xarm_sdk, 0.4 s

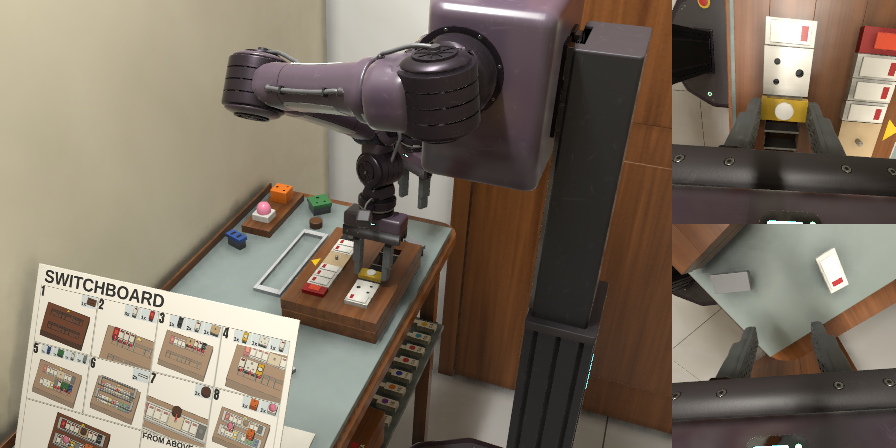R 255 -272 115, 0 0 -100, 86 -52 0, 53. L 248 -12 95, 0 14 -99, 100 1 0, 44. Base. Camera -170 1081 935, 35 -77 -53, -91 -40 -1
right.set_servo_cartesian([255.4, -271.8, 115.1, -179.7, 0.1, 58.8])
right.set_gripper_position(407)
left.set_servo_cartesian([247.5, -12.1, 94.6, 179.9, -8.1, 90.7])
left.set_gripper_position(338)
base.move(0.0, 0.0, 0.0)

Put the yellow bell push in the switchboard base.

right.set_servo_cartesian([255.6, -272.1, 115.0, -179.8, 0.1, 58.8])
left.set_servo_cartesian([247.1, -13.2, 84.2, 180.3, -7.6, 91.0])
left.set_gripper_position(260)
base.move(0.0, -0.1, 0.0)
